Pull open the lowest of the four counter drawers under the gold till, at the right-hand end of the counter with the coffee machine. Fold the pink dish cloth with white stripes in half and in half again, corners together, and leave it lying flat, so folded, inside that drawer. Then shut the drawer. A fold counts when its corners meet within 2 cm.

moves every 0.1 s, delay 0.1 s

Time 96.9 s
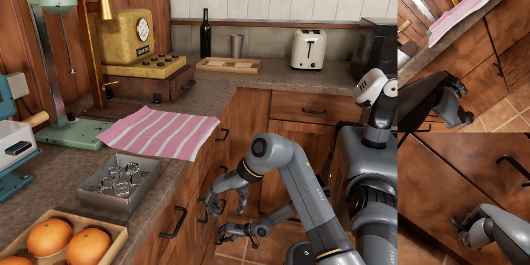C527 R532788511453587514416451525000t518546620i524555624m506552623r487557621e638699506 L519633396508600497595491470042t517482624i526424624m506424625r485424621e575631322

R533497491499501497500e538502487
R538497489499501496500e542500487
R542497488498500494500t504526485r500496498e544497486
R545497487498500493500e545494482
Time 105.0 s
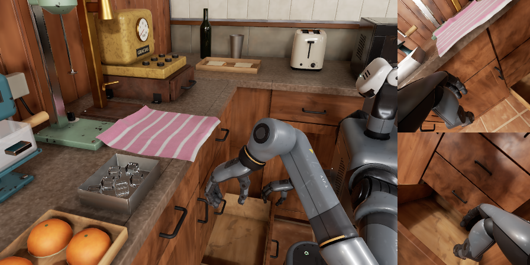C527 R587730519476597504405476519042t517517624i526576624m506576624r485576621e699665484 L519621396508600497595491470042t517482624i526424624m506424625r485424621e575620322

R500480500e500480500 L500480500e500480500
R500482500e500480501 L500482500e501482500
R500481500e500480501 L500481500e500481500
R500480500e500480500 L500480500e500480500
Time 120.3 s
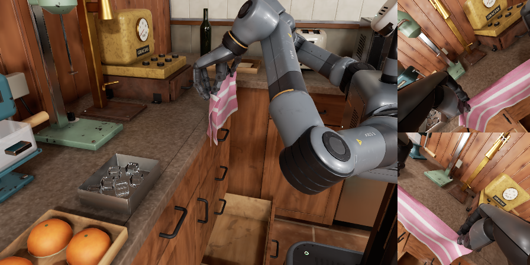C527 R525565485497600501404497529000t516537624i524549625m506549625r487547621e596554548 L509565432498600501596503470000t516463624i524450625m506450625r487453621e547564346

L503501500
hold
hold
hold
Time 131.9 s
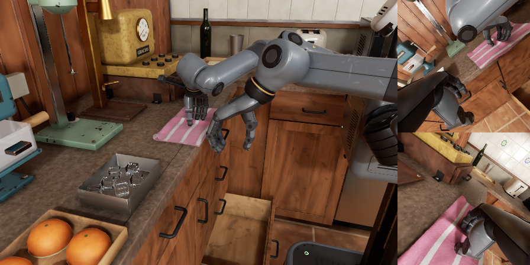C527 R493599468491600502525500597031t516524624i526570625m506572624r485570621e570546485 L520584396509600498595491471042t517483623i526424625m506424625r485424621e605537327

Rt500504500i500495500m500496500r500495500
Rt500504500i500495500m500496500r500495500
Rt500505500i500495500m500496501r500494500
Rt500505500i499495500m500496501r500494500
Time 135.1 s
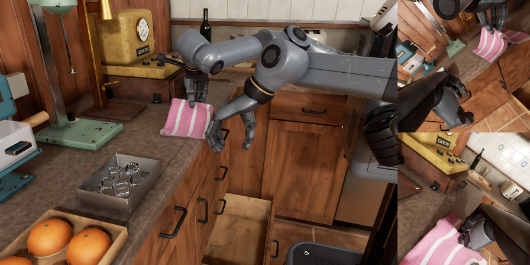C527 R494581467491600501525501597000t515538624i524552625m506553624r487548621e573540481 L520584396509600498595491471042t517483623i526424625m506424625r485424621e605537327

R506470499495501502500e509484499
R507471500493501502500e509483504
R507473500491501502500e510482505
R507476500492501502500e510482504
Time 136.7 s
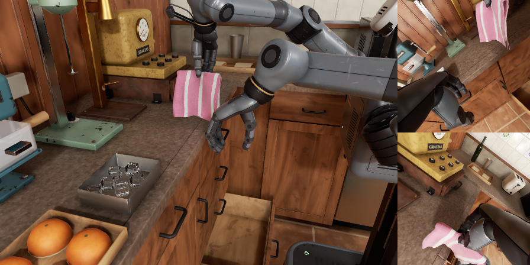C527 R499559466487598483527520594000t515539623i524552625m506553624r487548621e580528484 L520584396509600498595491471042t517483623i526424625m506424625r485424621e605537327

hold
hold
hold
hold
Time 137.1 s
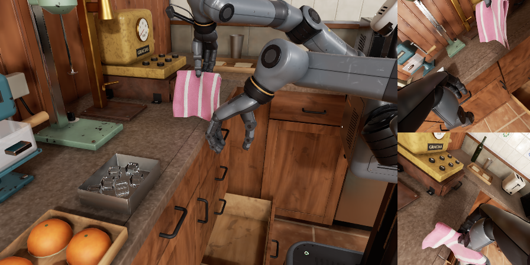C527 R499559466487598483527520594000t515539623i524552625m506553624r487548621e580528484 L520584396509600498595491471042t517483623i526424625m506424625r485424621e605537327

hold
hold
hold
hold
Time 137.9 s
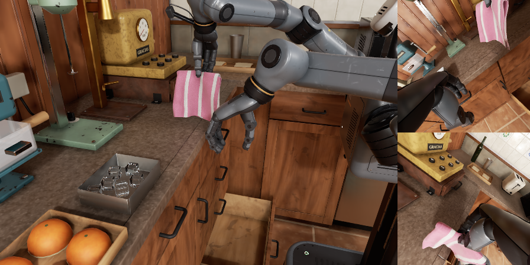C527 R499559466487598483527520594000t515539623i524552625m506553624r487548621e580528484 L520584396509600498595491471042t517483623i526424625m506424625r485424621e605537327

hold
R502500500
R505500500500498501500e507491506
R509500501500496501500e512485510
R514501502499495500500e514482515
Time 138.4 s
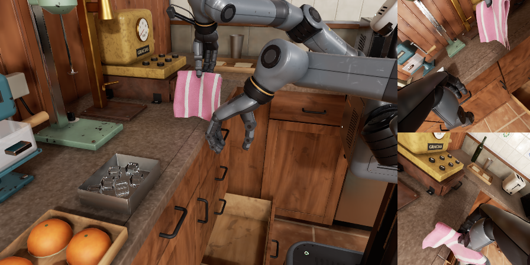C527 R500559466486598483524520595000t515539623i524552625m506553624r487548621e583524487 L520584396509600498595491471042t517483623i526424625m506424625r485424621e605537327

R519503504499495500500e517480521
R524505505500494500500
R530506506500493500500
R534507506499493500500
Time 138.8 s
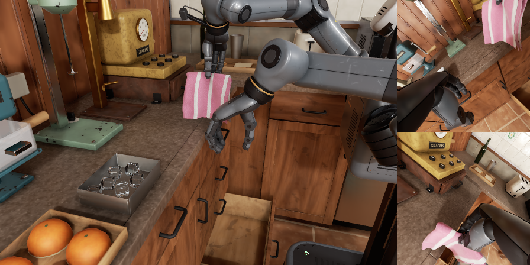C527 R509561467488597481516521597000t515539623i524552625m506553624r487548621e592515498 L520584396509600498595491470042t517483623i526424625m506424625r485424621e605537327

R537509507499494500500
R539512509499494499500
R539515510498495499500e528491529
R537518510498496499500e527493526
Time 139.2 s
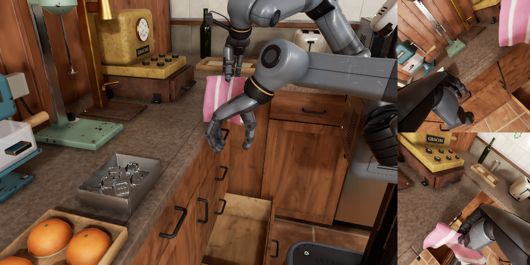C527 R526566470489597478507523597000t515539623i524552625m506553624r487548621e604510512 L520584396509600498595491470042t517483623i526424625m506424625r485424621e605537327

R532522510498496499500
R527527511497497500500
R521533512496498500500
R516537513495498499500
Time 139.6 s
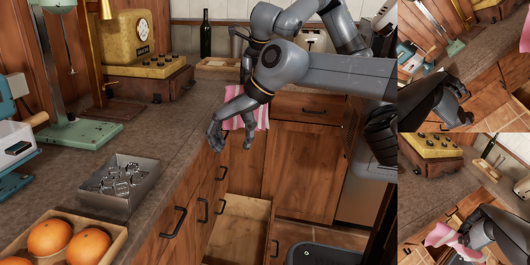C527 R539576475490596473502527596000t515539623i524552625m506553624r487548621e612511523 L520584396509600498595491470042t517483623i526424625m506424625r485424621e605537327

R511541513495498499500 L500500500
R507545513495499500500e502511518
R505547513494500500500e500512517
R505547514494500500500e498514518
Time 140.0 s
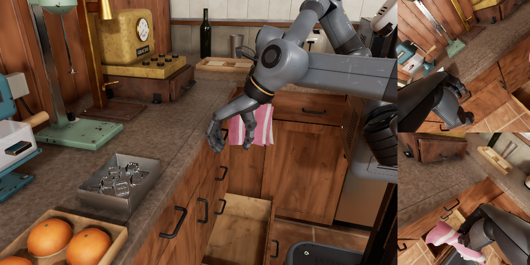C527 R544598481491593465500536593000t515539623i524552625m506553624r487548621e613516531 L520584396509600498595491471042t517483623i526424625m506424625r485424621e605537327

R505547514494499500500e497515517
R504547513494499501500e496516516
R504547512494500501500e494519516
R504546511494501500500e492522517
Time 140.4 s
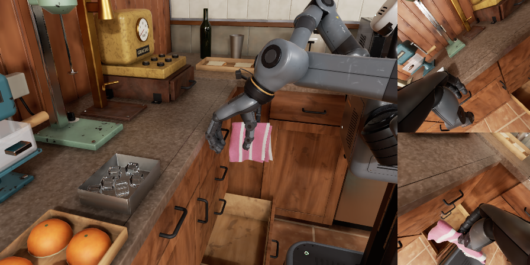C527 R545616486491590457499543590000t515539623i524552625m506553624r487548621e611523538 L520584396509600498595491471042t517483623i526424625m506424625r485424621e605537327

R503546508494501500500
R502545505495501501500
R500545501495502501500
R499543498495503500500e479518500
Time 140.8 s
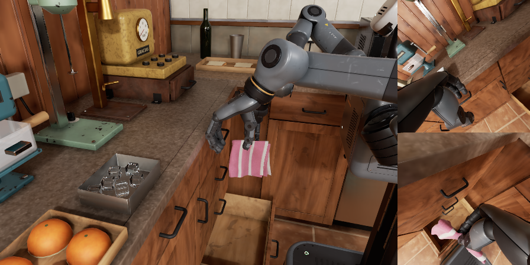C527 R547639488490585449501551586000t515539623i524552625m506553624r487548621e604533543 L520584396509600498595491471042t517483623i526424625m506424625r485424621e605537327

R498538496496503500500e480520499
R498533495497503500500e484529507
R498531495498503501500e492549521
R498529495498503501500e500566528
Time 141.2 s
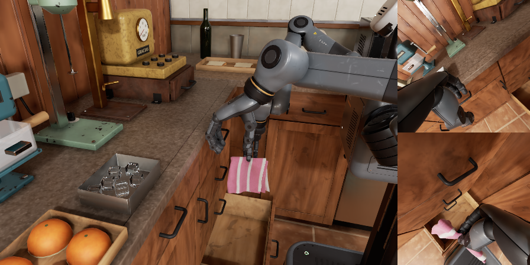C527 R546653486488583446504555583000t515539623i524552625m506553624r487548621e597547546 L520584396509600498595491471042t517483623i526424625m506424625r485424621e605537327

R498527497497503501500e506566524
R498527497497503501500e509559518
R498532495497504500500e507561510 Le501499500
R498538493497505500500e507560504
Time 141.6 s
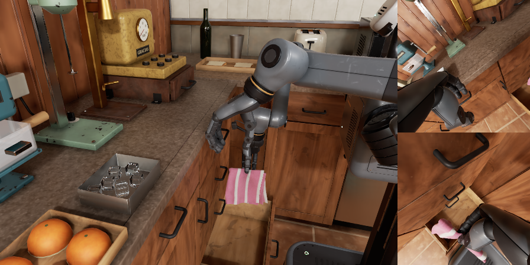C527 R545665484485581443507558581000t515539623i524552625m506553624r487548621e600575554 L520584396509600498595491470042t517483623i526424625m506424625r485424621e605537327

R498539493497505501500e509556500
R498536493496505501500e510549497
R499531494497504500500e510541495
R499526495498504501500e509533494
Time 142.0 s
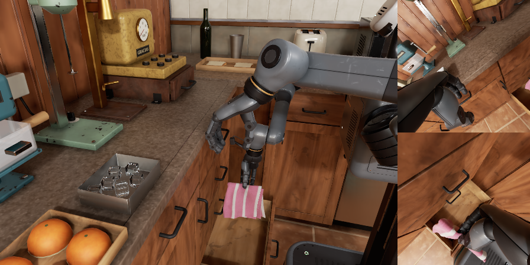C527 R544683481481578441513562577000t515539623i524552625m506553624r487548621e603596553 L520584396509600498595491471042t517483623i526424625m506424625r485424621e605537327

R499520496498504501500e508525495
R499514497498503501500e507519496
R500510498e506514497
R500506499500501500500e505511497
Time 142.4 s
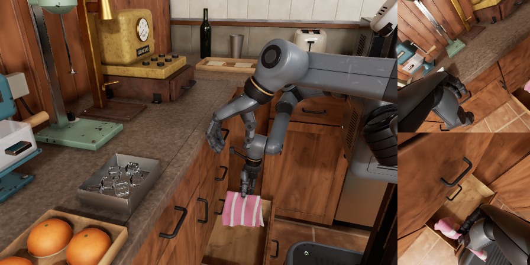C527 R543690479478577440516564575000t515539623i524552625m506553624r487548621e606605551 L520584396509600498595491471042t517483623i526424625m506424625r485424621e605537327

R500503499500501500500
hold
hold
hold
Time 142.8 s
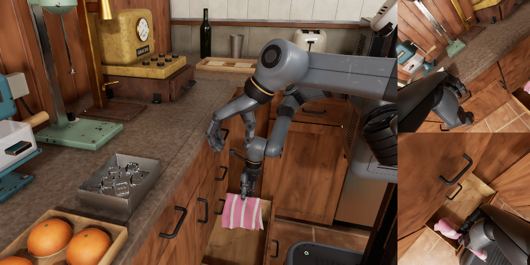C527 R543691479477577440517564575000t515539623i524552625m506553624r487548621e607607551 L520584396509600498595491471042t517483623i526424625m506424625r485424621e605537327

hold
Le499503498
R500501500 L500501500
R500505500e500505500 L500505500e500506499
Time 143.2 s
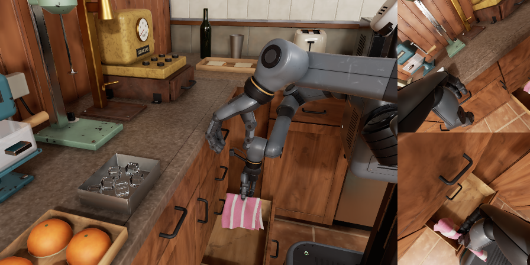C527 R543691479477577440517564575000t515539623i524552625m506553624r487548621e607607551 L520584396509600498595491470042t517483623i526424625m506424625r485424621e605537326

R500510500e500510500 L500510500e500511500
R501514500e500515501 L500514500e500516500
R500518500e500518501 L500518500e500519500
R500522500e500521500 L500522500e501521500
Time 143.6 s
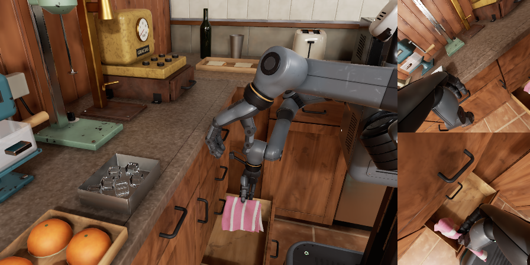C527 R544696479477577440517564575000t515539623i524552625m506553624r487548621e607613551 L520590396509600498595491471042t517483623i526424625m506424625r485424621e605544326

R500525500e500524499 L500526500e501521500
R500526500e501524499 L500526500e501521500
R500523500e500522499 L500522500e500521500
R500520500e500520500 L501520500e500521500
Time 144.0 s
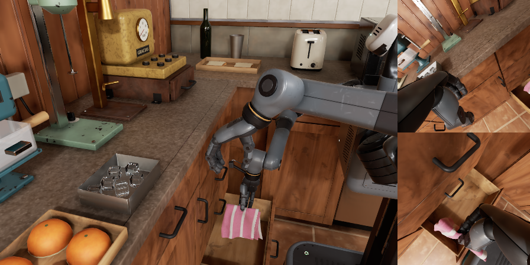C527 R543707479477577440517564575000t515539623i524552625m506553624r487548621e607624550 L520601396509600498595491471042t517483623i526424625m506424625r485424621e605553326

R500519500e500520500 L501520500e500520500
R500519500e500520500 L500520500e500519500
R500518500e500519500 L500518500e500520500
R500519500e500520500 L500519500e500520500
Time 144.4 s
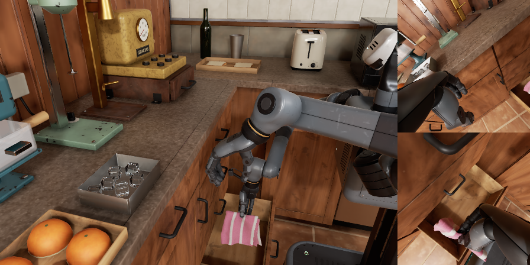C527 R543717479477577440517564575000t515539623i524552625m506553624r487548621e607632550 L520610396509600498595491471042t517483623i526424625m506424625r485424621e605562326

R500520500e500520500 L500520501e500520500
R500521500e500520500 L500521500e500520500
R500520500e500520500 L500520500e500520500
R500520500e500520500 L500520500e500520500
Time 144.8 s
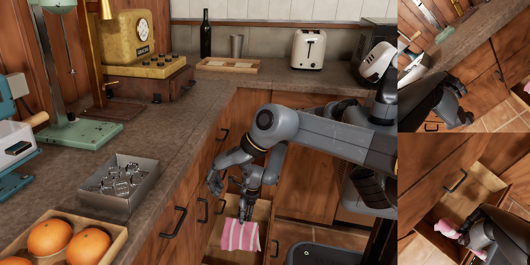C527 R543725479477577440517564575000t515539623i524552625m506553624r487548621e607641550 L520618396509600498595491471042t517483623i526424625m506424625r485424621e605571326

R500519500e500520500 L500519500e500520500
R500520500e500520500 L500520500e500520500
R501520500e500520500 L500520500e500520500
R501520500e500520500 L500520500e500521500
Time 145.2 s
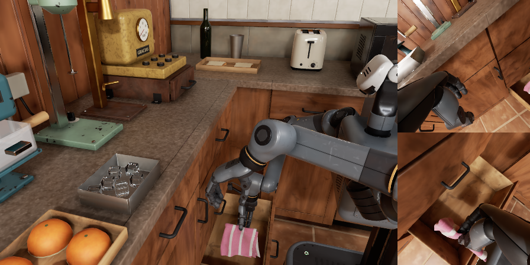C527 R543734479477577440517564575000t515539623i524552625m506553624r487548621e607650550 L520627396509600498595491471042t517483623i526424625m506424625r485424621e605579327

R500519500e500520501 L500519500e500521500
R500520500e500521500 L500520500e500521500
R500521500e500521500 L500521500e500521500
R500521500e500521500 L501521500e500521500
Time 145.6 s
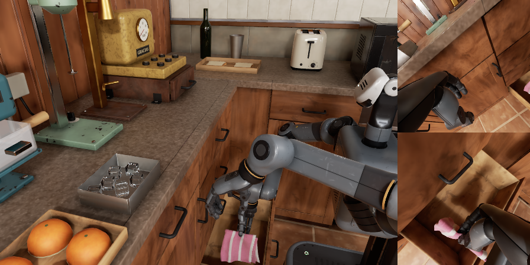C527 R544744479477577440517564575000t515539623i524552625m506553624r487548621e607659550 L520637396509600498595491471042t517483623i526424625m506424625r485424621e605589327

R500520500e500520500 L501520500e500521500
R500518500e500519501 L500518500e500520500
R500515500e500518501 L500516500e499521500
R500511500e500515501 L500512500e499518499
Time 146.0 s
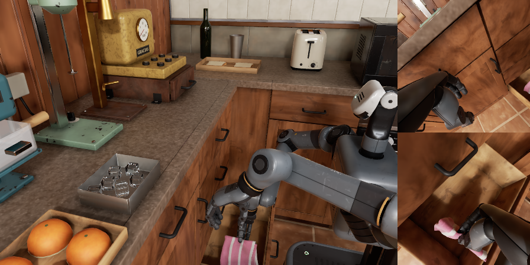C527 R544752479477577440517564575000t515539623i524552625m506553624r487548621e607668550 L520646396509600498595491471042t517483623i526424625m506424625r485424621e605598326

R500507500e500509501 L500506500e499510500
L500502500e500503500
R500501500
hold
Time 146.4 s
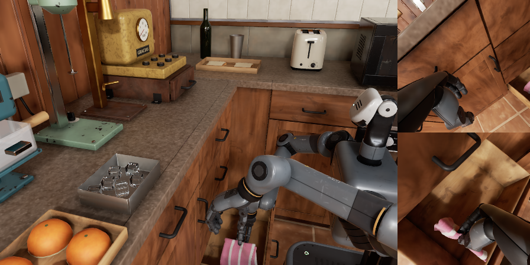C527 R543754479477577440517564575000t515539623i524552625m506553624r487548621e607670551 L520647396509600498595491471042t517483623i526424625m506424625r485424621e605601326

hold
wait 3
R500503502
R501506503e507508499
R502510506e512514499
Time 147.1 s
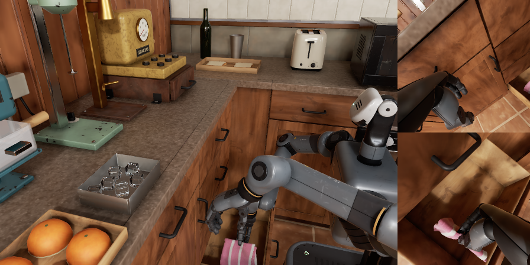C527 R544755480477577440517564575000t515539623i524552625m506553624r487548621e608671551 L520647396509600498595491471042t517483623i526424625m506424625r485424621e605600326

R503514508e515516499
R504517511e517516499
R505519514500501500500e519515499
R506518517e520512500
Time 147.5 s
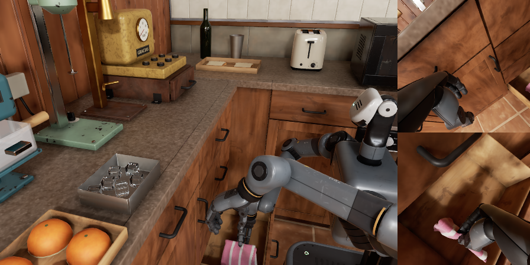C527 R546763485477577440517564575000t515539623i524552625m506553624r487548621e615678550 L520647396509600498595491470042t517483623i526424625m506424625r485424621e605601326

R506516520e517506503
R507514522e514499506
R507512523
R507512523
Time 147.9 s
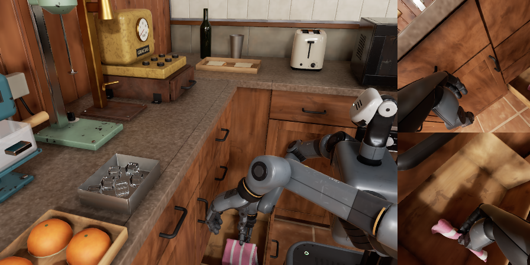C527 R549769495477577440517564575000t515539623i524552625m506553624r487548621e622679552 L520647396509600498595491470042t517483623i526424625m506424625r485424621e605600326

R507513523
R507514523
R507514522
R507515522
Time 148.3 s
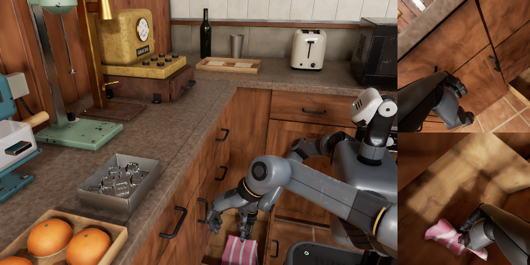C527 R552775504477576440517564575000t515539623i524552625m506553624r487548621e626678554 L520647396509600498595491471042t517483623i526424625m506424625r485424621e605600326

R506515521
R506515520e504497502
R507516520e504498502
R506516520e504500501
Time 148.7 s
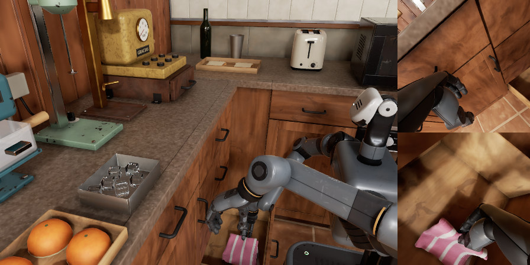C527 R555782514477576440517564575000t515539623i524552625m506553624r487548621e629677554 L520647396509600498595491471042t517483623i526424625m506424625r485424621e605600326

R506516518
R505514517
R505514516
R504513515
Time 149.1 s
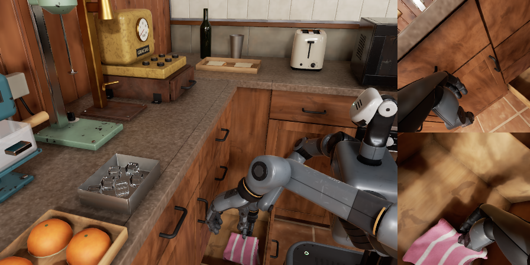C527 R557789521477577440517564575000t515539623i524552625m506553624r487548621e630678554 L520647396509600498595491471042t517483623i526424625m506424625r485424621e605600326

R504512514
R504509511
R503507508
R502505506
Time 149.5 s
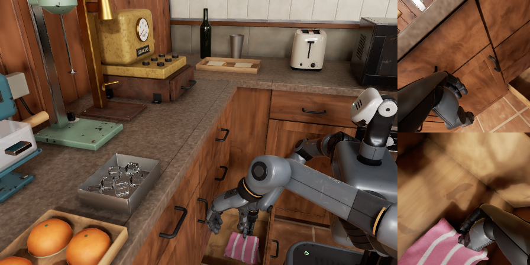C527 R559793526477576440517564575000t515539623i524552625m506553624r487548621e630679554 L520647396509600498595491471042t517483623i526424625m506424625r485424621e605600326

R501503504
hold
hold
hold
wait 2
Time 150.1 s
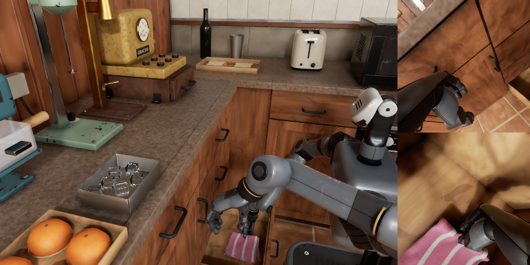C527 R559793527477577440517564575000t515539623i524552625m506553624r487548621e631679554 L520647396509600498595491471042t517483623i526424625m506424625r485424621e605600326

hold
Rt505527488i499484493m500494497r500502500
R500499500501500499500t503512496i500495497m500499499r499506500
R500498501t502495500i501510501m500507501r499514501
R500498501502501499500t502499500i500503499m500502501r499506500
Rt502492500i501508499m500507500r499507500
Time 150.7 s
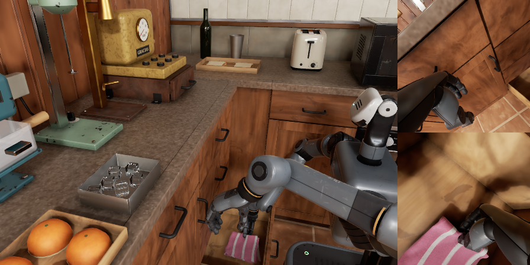C527 R559793527478578442518562576004t517538623i524558625m506558625r486558621e630679554 L520647396509600498595491471042t517483623i526424625m506424625r485424621e605600326

R500499500501500499500t500496500i500502499m500502500r500502500
R501498500502500499500t500492500i501507500m500507500r499507500
R500498500502500499500t500497500i500503500m500503500r500503500
R500499501t500492500i501507500m500507500r499508500
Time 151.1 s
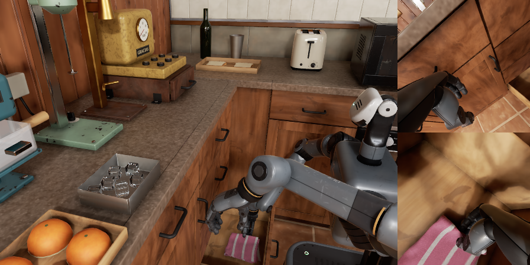C527 R559792527479580444519560578017t517530623i525564624m506564624r486564621e630679554 L520647396509600498595491471042t517483623i526424625m506424625r485424621e605600326

R500499500501500499500t500497500i500502500m500503500r500503500
Rt500494500i500505500m500505500r499506500
R500499500r500503500
Rm500503500
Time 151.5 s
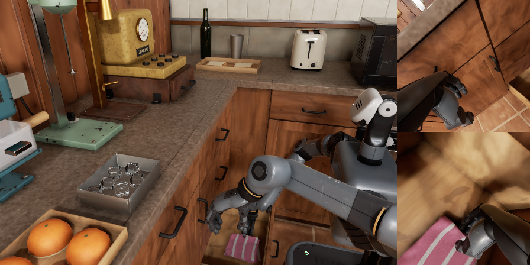C527 R559792527479580444520559578028t517524623i526569624m506569624r485570621e630679554 L520647396509600498595491471042t517483623i526424625m506424625r485424621e605600326

hold
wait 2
R502496501
R504492502501500500500
R507486501502500500500e505489507
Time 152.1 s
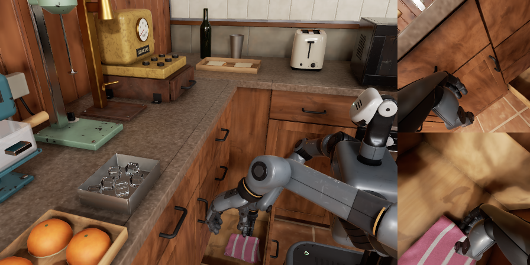C527 R559790527479581444520559578030t517524623i526570624m506570625r485570621e631678555 L520647396509600498595491471042t517483623i526424625m506424625r485424621e605600326

R509483497504500500500e507488508
R511483489507500500500e507494504
R513487481509501499500e505501500
R509494477508501500500
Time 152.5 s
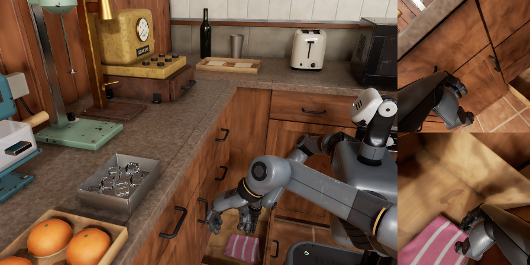C527 R564783524479586453521551584030t517524623i526570624m506570625r485570621e634675557 L520647396509600498595491470042t517483623i526424625m506424625r485424621e604600326

R505501477505500500500e502515492
R502507481e504519489
R501511486e506520488
R500513494e506516489
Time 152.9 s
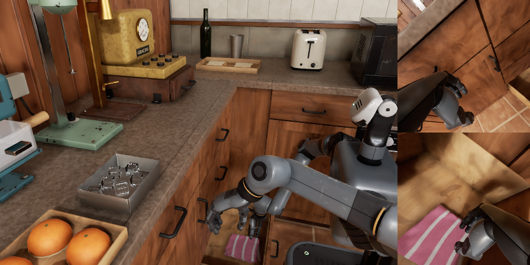C527 R566785516480588457521547586030t517523623i526570624m506570625r485570621e635682552 L520647396509600498595491471042t517483623i526424625m506424625r485424621e605601326

R500512499e504512492
R501509503
R502505506
R502502508
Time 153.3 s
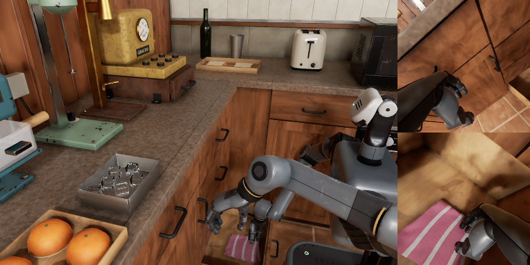C527 R566789516480588457521547586030t517523623i526570624m506570625r485570621e636685550 L520647396509600498595491471042t517483623i526424625m506424625r485424621e605601326

R503501509
R503500509
R503500508
R503500506
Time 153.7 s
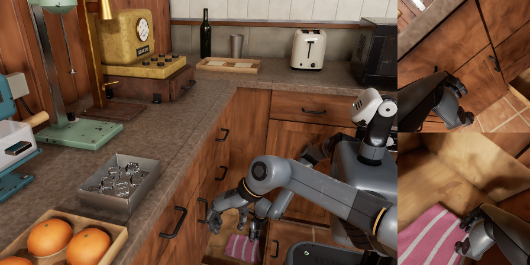C527 R567790520479588457521547586030t517523623i526570624m506570625r485570621e638684551 L520647396509600498595491471042t517483623i526424625m506424625r485424621e605601326

R502500505
hold
hold
hold
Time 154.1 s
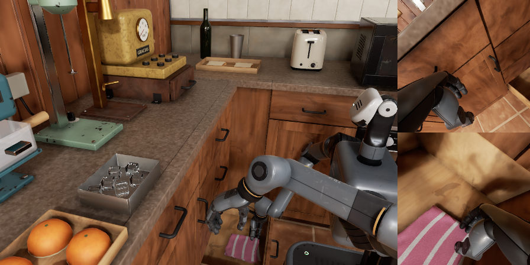C527 R568790521479588457521547586030t517523623i526570624m506570625r485570621e638683552 L520647396509600498595491471042t517483623i526424625m506424625r485424621e605601326

R500496499
R499492497
R497492493
R495493489
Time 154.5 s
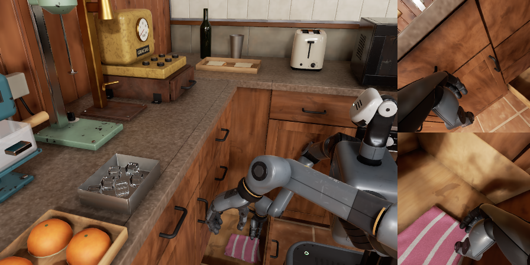C527 R568788520480588457521547586030t517523623i526570624m506570625r485570621e638683552 L520647396509600498595491471042t517483623i526424625m506424625r485424621e604601326

R495498488
R496504491
R498509496
R499511498
